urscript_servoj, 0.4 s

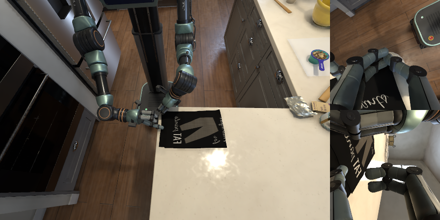R joints 49 -15 16 81 -69 -116, 605 159 1011, 7 99 -11, -4 12 99, 43, tips 0 -78 144, 12 -17 111, -12 -17 111. L joints 16 3 91 32 -103 -20, 510 146 934, 3 -47 -88, -88 40 -25, 0, tips 0 6 145, 12 -2 146, -12 -1 146. Torso joints 828. Camera 859 242 1586, -47 -11 -88, -6 99 -9
servoj([0.8484, -0.2631, 0.2784, 1.4174, -1.2087, -2.0233]) # right
rq_move(167) # right
set_thumb([0.000, -0.078, 0.144]) # right
set_index([0.012, -0.017, 0.111]) # right
set_middle([-0.012, -0.017, 0.111]) # right
servoj([0.2857, 0.0510, 1.5839, 0.5514, -1.7983, -0.3463]) # left
rq_move(255) # left
set_thumb([0.000, 0.006, 0.145]) # left
set_index([0.012, -0.002, 0.146]) # left
set_middle([-0.012, -0.001, 0.146]) # left
set_torso([0.828])

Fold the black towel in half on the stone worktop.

servoj([0.8535, -0.2630, 0.2686, 1.4203, -1.2080, -2.0279]) # right
rq_move(158) # right
set_index([0.012, -0.013, 0.117]) # right
set_middle([-0.012, -0.013, 0.117]) # right
servoj([0.2861, 0.0511, 1.5807, 0.5510, -1.7967, -0.3470]) # left
set_thumb([0.000, 0.000, 0.142]) # left
set_index([0.012, 0.003, 0.144]) # left
set_middle([-0.012, 0.003, 0.144]) # left
